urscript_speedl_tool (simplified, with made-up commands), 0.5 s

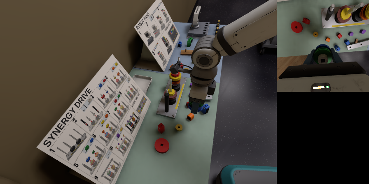R 151 492 370, 0 100 0, 38 0 93, 52. Camera 638, -9 73 67, 99 12 0

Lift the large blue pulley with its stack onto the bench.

speedl(in_tool([-0.039, -0.036, 0.078, 0.00, 0.00, 0.00]), a=5)
rq_move(157)
